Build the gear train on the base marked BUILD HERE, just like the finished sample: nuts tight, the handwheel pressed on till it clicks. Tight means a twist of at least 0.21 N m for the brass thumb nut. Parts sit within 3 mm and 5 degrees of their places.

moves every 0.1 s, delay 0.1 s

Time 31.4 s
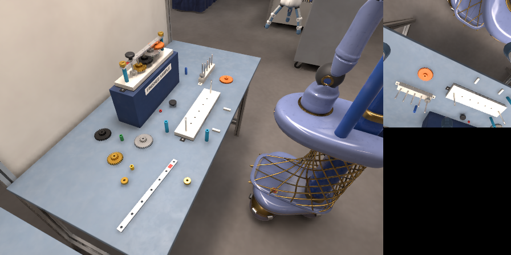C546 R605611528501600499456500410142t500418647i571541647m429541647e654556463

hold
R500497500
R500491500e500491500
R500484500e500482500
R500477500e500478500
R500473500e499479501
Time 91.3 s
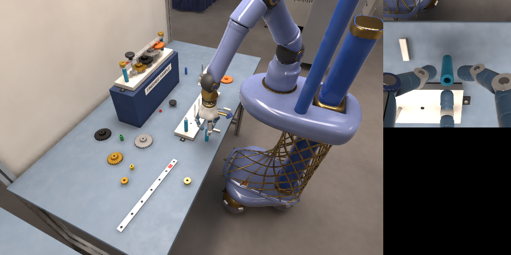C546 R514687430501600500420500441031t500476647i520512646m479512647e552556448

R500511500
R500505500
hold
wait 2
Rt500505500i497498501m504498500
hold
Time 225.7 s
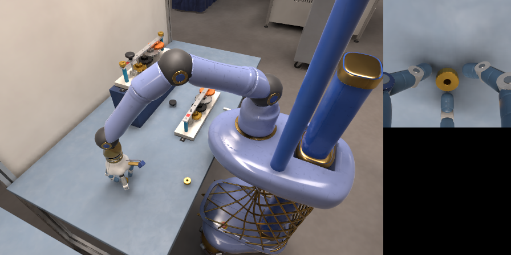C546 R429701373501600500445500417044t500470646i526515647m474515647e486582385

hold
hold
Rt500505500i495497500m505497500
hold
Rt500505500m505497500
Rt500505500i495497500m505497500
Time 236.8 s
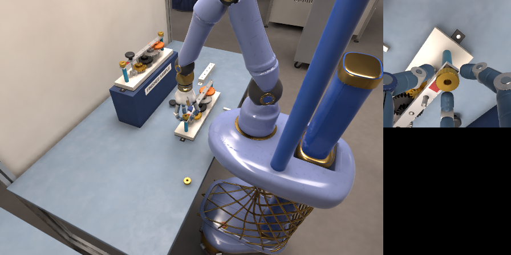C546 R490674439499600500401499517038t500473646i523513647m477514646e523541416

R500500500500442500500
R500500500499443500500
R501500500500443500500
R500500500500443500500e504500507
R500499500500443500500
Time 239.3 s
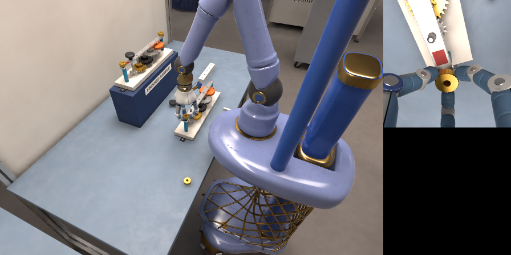C546 R489674440501600500522499403025t500479646i517509647m482512646e528541427

R500499500500557500500t500512495
R500499500500557500500t500511495
R500499500500557500500
R500499501500557500500
R500500501500557500500e493501486
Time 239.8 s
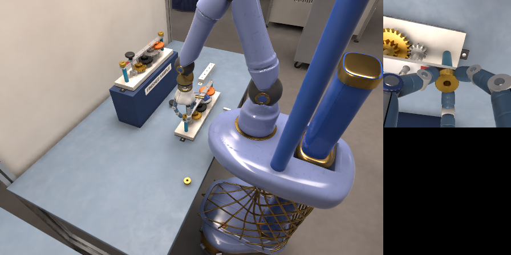C546 R490674439500600499425499434024t500480646i517509646m482512646e526541422

R500499501500557500500
R500499501500557499500
R500500501500557499500
R501500501500557500500i483493491m513488492
R501500501500557500500
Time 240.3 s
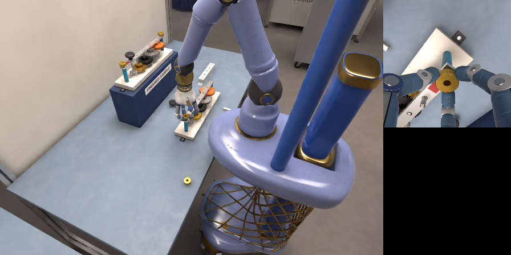C546 R490675439500600499406500535024t500480646i517509646m483512646e522542415

R501500501500557500500
R501499501501557500500
R501499501500557500500
R501500500500557500500
R502500500500557500500e491505481
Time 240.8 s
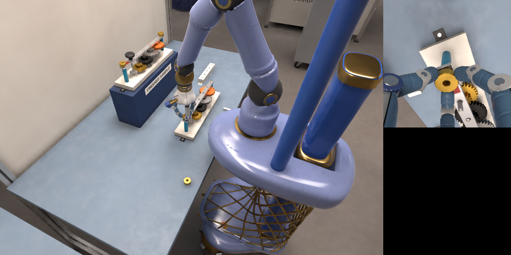C546 R489675438499600500486500599024t500480646i517509646m482511646e519543409

R502499500500557500500
R501500500500557499500
R501500500500557499500
R501500499500557500500
R501500499501557500500
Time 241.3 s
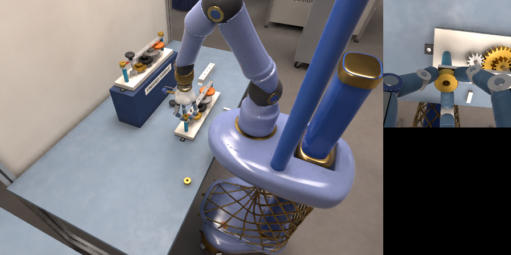C546 R488675439500600500580500559024t500480646i517509646m482511646e514546399

R501500500500556500500
R501499500500553500500
R500499500500533499500
R500500499500512499500
R500500500500502500500t500510496i487495494m512490494
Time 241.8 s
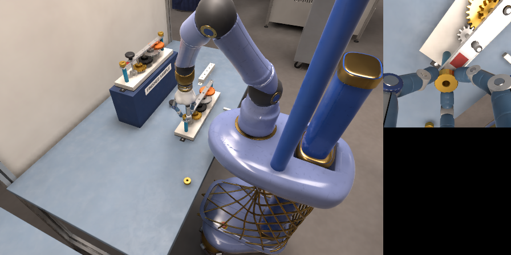C546 R489675439500600500596500472024t500480646i516509646m482511646e510551390

Rt500512495i485494493m513489493
Rt500510496i487495494m512490493
Rt500506498i492497497m507494496
R500499499500498500500t500502499i497499499m503498499
R500500499500492500500t500499500i501500500m500501500
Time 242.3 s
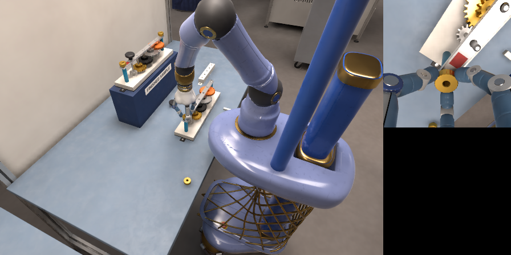C546 R489675439500600500595500470025t500479646i516510646m481511646e510551389

R500500499500473500500t500499500i501500500m499501500
R500500500500453500500t500498500i501501500m498501500
R501500501500444500500t500498500i502500500m498501500
R500499500500443500500t500497499i503501499m497502500e509491517
R500499500500443500500
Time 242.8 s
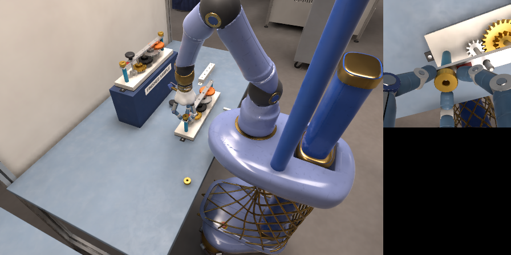C546 R489675439500600501592500540031t500476647i519511646m479512646e513548396

R500500500500443500500t500498500i503502500
R500500501500442500500
R500499500500442500500i502501501m499500500
R500499500500442500500
R500500500499443500500
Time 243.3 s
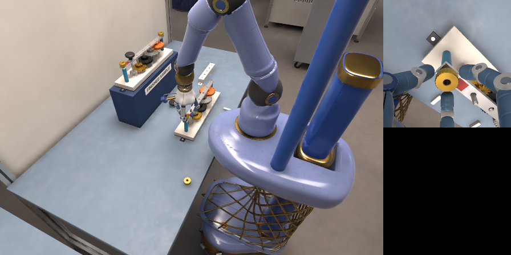C546 R489675438499600501507499600037t500474646i522513646m477513646e518544405

R500500500499443500500
R500500500500443500500t500499500
R500499500500443500500
R500499500500443500500
R500500500500442500500
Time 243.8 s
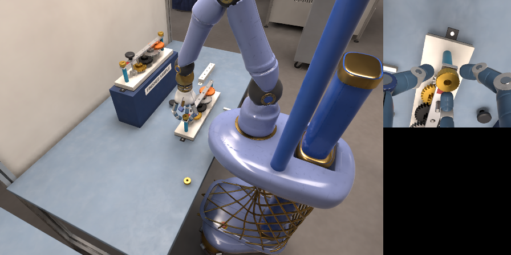C546 R490674439499600500415500553038t500473646i523513647m477513646e522542414

R500500500500443500500e504500509
R500500500500443500500
R500500500500442499500
R501500501500442499500
R500500500500443500500
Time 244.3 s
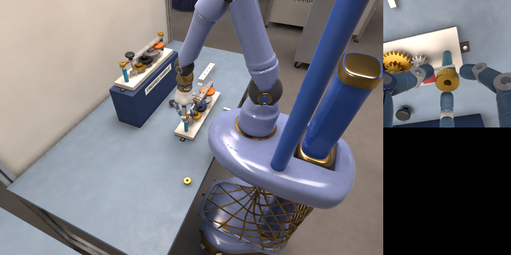C546 R490675439500600500414500450038t500473646i523513647m477513646e524541419

R500500500500443500500
R500499500500443500500
R500499500500443500500
R500500500500443500500
R500500500500443500500
